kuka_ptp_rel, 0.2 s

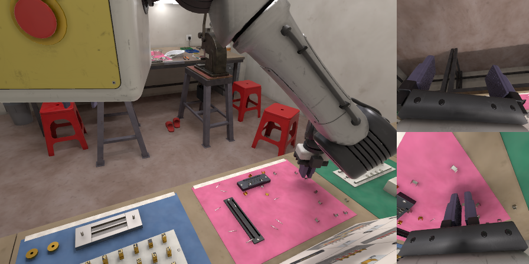R joints -25 44 18 77 51 -70 -14, 221 -645 48, 0 0 -100, -17 -99 0, 10. L joints 34 22 -40 86 37 -100 35, 537 187 182, 0 0 -100, 0 -100 0, 94. Torso joints 546. Base. Camera -339 -189 554, 86 -11 -51, -10 -99 3

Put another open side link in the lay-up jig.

R: PTP_REL {A1 -2.49, A2 -0.80, A3 -1.08, A4 6.59, A5 -1.61, A6 -0.82, A7 1.39}
R: GRIP(9.2)
